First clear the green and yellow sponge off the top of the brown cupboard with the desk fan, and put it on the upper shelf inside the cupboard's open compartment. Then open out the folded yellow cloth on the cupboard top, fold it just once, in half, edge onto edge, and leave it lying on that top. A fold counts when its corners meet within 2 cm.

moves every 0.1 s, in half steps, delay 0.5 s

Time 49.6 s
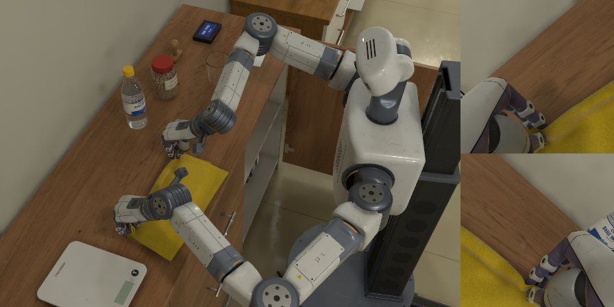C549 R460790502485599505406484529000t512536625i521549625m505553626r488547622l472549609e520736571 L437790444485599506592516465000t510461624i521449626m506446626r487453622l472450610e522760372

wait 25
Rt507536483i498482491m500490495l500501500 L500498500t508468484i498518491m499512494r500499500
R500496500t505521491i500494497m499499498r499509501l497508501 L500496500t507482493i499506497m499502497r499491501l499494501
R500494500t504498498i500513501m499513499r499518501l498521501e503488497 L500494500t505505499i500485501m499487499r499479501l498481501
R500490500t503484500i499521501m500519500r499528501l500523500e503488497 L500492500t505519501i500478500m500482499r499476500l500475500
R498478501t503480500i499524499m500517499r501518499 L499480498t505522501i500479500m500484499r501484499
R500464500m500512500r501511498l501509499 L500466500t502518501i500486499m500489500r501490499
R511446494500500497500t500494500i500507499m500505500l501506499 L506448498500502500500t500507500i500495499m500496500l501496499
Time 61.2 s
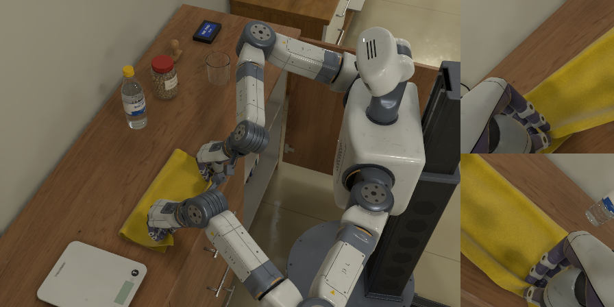C549 R486793483497600501407497537000t515537625i519552626m504551626r487547622l472549609e518733556 L461781433489599505589512456000t516464625i522450626m503453624r487453622l472451609e540757359

R493462501500494503500
R492448499501492504500i497480491
R492448499502490506500
R493456501502492506500
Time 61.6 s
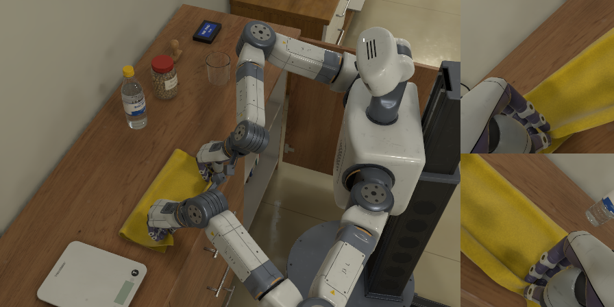C549 R486793484497600501407497537000t516538625i522552626m504550626r487547622l472549609e518733556 L461781433489599505589512456000t516464625i522450626m503453624r487453622l472451609e540757359

R496476501
R498490501t504538481
R500500500500498500500
hold
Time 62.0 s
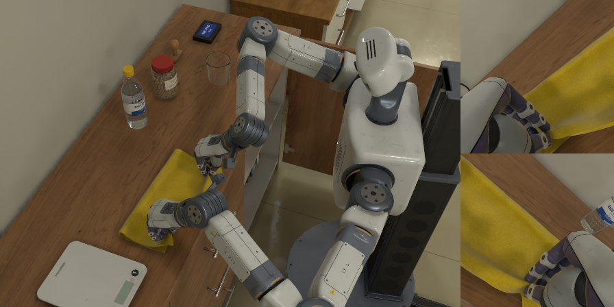C549 R484784484495600502406494532000t516538625i521552626m504550626r487547622l472549609e519729557 L461781433489599505589512456000t516464625i522450626m503453624r487453622l472451609e540757359

hold
R501480502500500503500e507482499 L503480500501500502500
R503454503502498506500 L506456498501500504500
R507422505503496510500 L512422498504500507500
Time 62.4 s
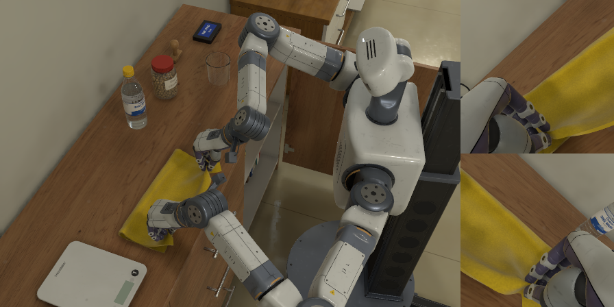C549 R484781484493600502405493530000t516538625i521552626m504550626r487547622l472549609e520728558 L461781433489599505589512456000t516464625i522450626m503453624r487453622l472451609e540757359

R509404505505494512500 L516406497504500507500
R509392508504494515500i498479490m501488493 L516392497505498509500
R508388506504494515500e535444507 L517390499505498509500
R511388504503496513500e537442503 L517388499505500509500
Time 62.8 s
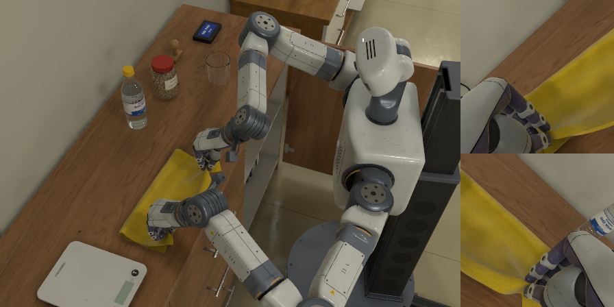C549 R484776484491600503405490529000t516538625i521553626m504550626r487547622l472549609e521725558 L461776433488599506589514456000t516464625i522450626m503453624r487453622l472451609e540756359

R514388501503496513500e546432499 L517388496505500509500
R514388498502498512500e552428493 L518386493504500507500
R516388497503498510500e552434491 L518388493504500507500
R517390496502500509500e544448484 L518390493502500509500
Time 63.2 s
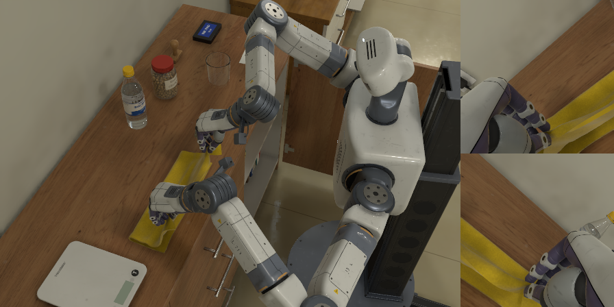C549 R485758485482598505405482525000t516539625i521553626m504550626r487547622l472549609e526716560 L464758433482598509588520457000t516464625i522450626m503453624r487453622l472451609e540752359

R518396493502500509500e546450483 L516396494504500507500
R513414494501500507500e548452483 L513416494502500506500
R512436495502500506500e539462488 L510438497502500506500
R506468498e520482493 L506468498
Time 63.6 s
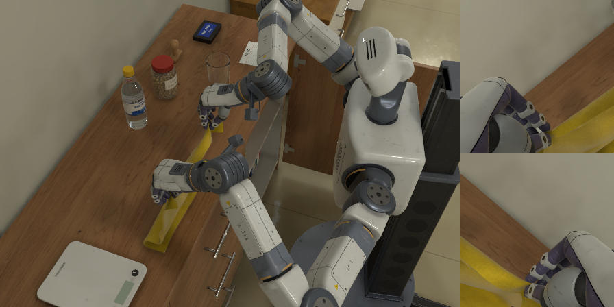C549 R487737485475597506406474523000t516539625i521553626m504550626r487547622l472549609e535703559 L467736432477597511587526458000t516464625i522450626m503453624r487453622l472451609e537746362

R500488500
hold
hold
hold
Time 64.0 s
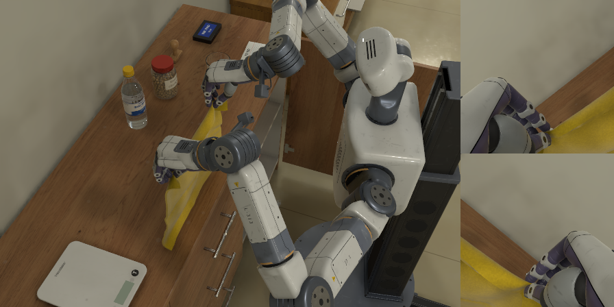C549 R491718484470595508408469523000t516539625i521553626m504550626r487547622l472549609e544694556 L470718431472595513585531458000t516464625i522450626m503453624r487453622l472451609e534740365

hold
hold
hold
hold
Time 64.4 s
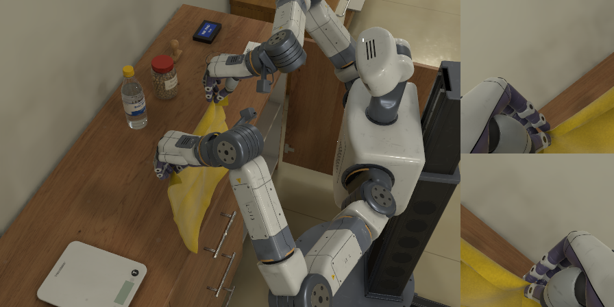C549 R490718484470595508408469523000t516539625i521553626m504550626r487547622l472549609e545693556 L470718431472595513585531458000t516464625i522450626m503453624r487453622l472451609e534739365

hold
hold
hold
hold
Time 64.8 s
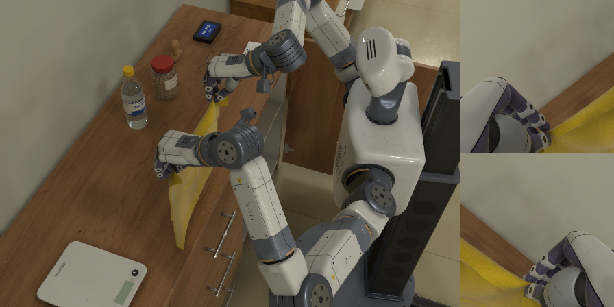C549 R490718484470595508408469523000t516539625i521553626m504550626r487547622l472549609e545693556 L470718431472595513585531458000t516464625i522450626m503453624r487453622l472451609e534739365

hold
hold
hold
hold
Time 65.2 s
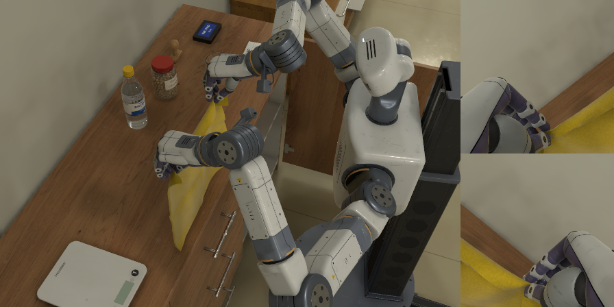C549 R490718484470595508408469523000t516539625i521553626m504550626r487547622l472549609e545693556 L470718431472595513585531458000t516464625i522450626m503453624r487453622l472451609e534739365

hold
hold
hold
hold
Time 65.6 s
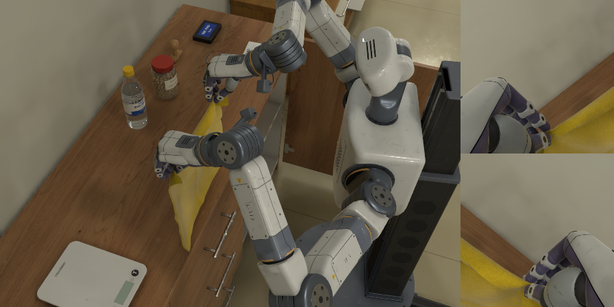C549 R490718484470595508408469523000t515539625i521553626m504550626r487547622l472549609e545693556 L470718431472595513585531458000t516464625i522450626m503453624r487453622l472451609e534739365

hold
hold
hold
hold
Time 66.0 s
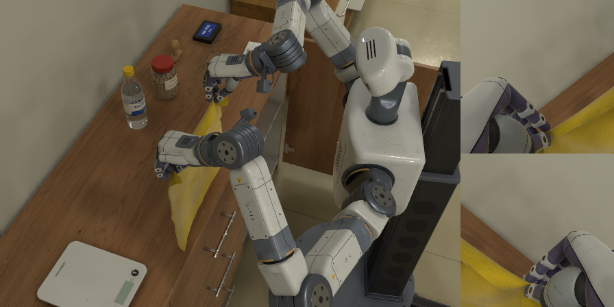C549 R490718484470595508408469523000t516539625i521553626m504550626r487547622l472549609e545693556 L470718431472595513585531458000t516464625i522450626m503453624r487453622l472451609e534739365

hold
hold
hold
hold
